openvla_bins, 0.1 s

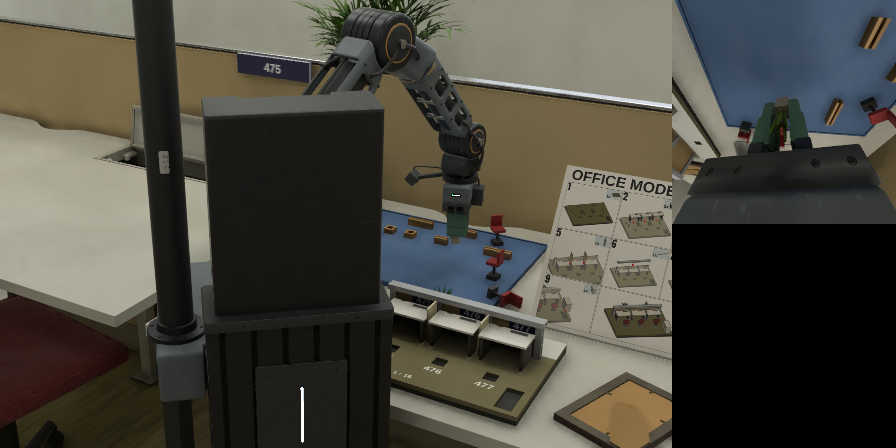R 246 9 1817, 0 93 36, 27 -34 90, 15. Base. Camera 812, 0 -92 -39

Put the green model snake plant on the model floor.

134 136 107 123 105 121 0 128 128 128
